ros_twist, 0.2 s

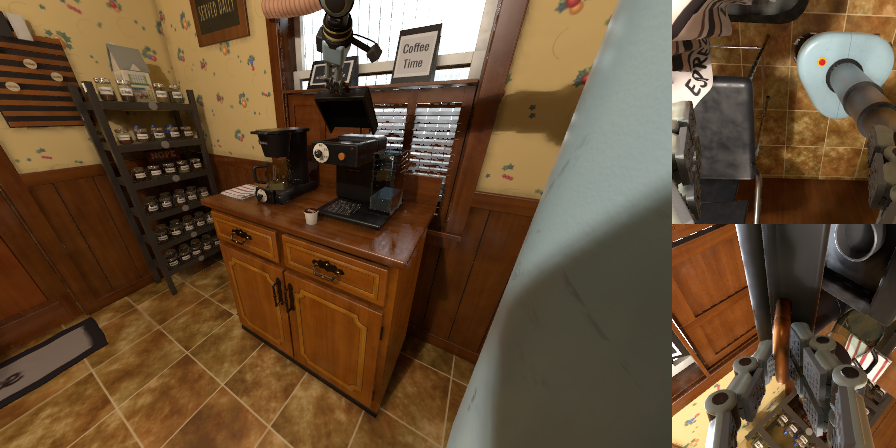R 505 -714 411, 42 -66 -62, -2 68 -73, 8. L 266 332 341, 0 0 -100, 0 -100 0, 104. Camera 119 -77 341, 46 -77 -44, -86 -52 0

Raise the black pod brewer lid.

right_twist: {linear: {x: 0.000, y: -0.030, z: 0.024}, angular: {x: 0.13, y: 0.01, z: -0.01}}
right_gripper: {position: 0.000}
left_twist: {linear: {x: 0.000, y: 0.000, z: 0.000}, angular: {x: 0.00, y: 0.00, z: 0.00}}
left_gripper: {position: 0.104}
